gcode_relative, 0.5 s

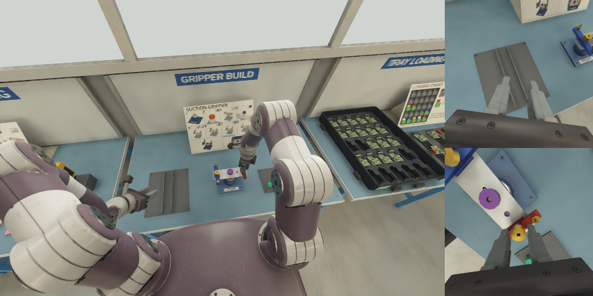R 437 -189 133, 1 0 -100, 88 -47 1, 31. L 342 256 200, 58 -31 -75, -48 -88 -1, 32. Base. Camera 16 -10 889, 60 -9 -80, -15 -99 0

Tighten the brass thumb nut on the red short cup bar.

T1 G91 G1 X-0.3 Y0.1 Z-0.4 A-0.7 B0.1 C58.9 S31.4
